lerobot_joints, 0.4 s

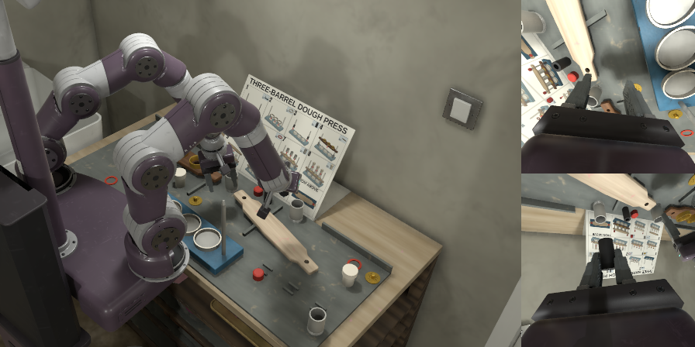R joints 21 -2 48 109 -70 -31 33, 467 -227 246, 65 27 -71, -38 92 -1, 25. L joints -27 41 16 96 -1 17 77, 462 -19 126, 16 -8 -98, -75 64 -17, 58. Torso joints 768. Base. Camera -467 -836 1226, 61 45 -65, 62 -78 4
{"right_j1.pos": 20.5, "right_j2.pos": -2.5, "right_j3.pos": 48.3, "right_j4.pos": 109.2, "right_j5.pos": -70.1, "right_j6.pos": -30.6, "right_j7.pos": 33.5, "right_grip.pos": 27, "left_j1.pos": -27.4, "left_j2.pos": 40.7, "left_j3.pos": 15.8, "left_j4.pos": 95.8, "left_j5.pos": -0.6, "left_j6.pos": 17.4, "left_j7.pos": 77.3, "left_grip.pos": 62, "t1.pos": 767.9, "forward.pos": 0.0, "left.pos": 0.0, "turn_left.pos": 0.0}

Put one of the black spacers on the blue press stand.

{"right_j1.pos": 24.8, "right_j2.pos": -4.8, "right_j3.pos": 38.2, "right_j4.pos": 120.0, "right_j5.pos": -94.0, "right_j6.pos": -39.4, "right_j7.pos": 39.5, "right_grip.pos": 22, "left_j1.pos": -27.7, "left_j2.pos": 40.8, "left_j3.pos": 17.1, "left_j4.pos": 95.4, "left_j5.pos": 0.7, "left_j6.pos": 8.9, "left_j7.pos": 61.4, "left_grip.pos": 62, "t1.pos": 767.9, "forward.pos": 0.0, "left.pos": 0.0, "turn_left.pos": 0.0}
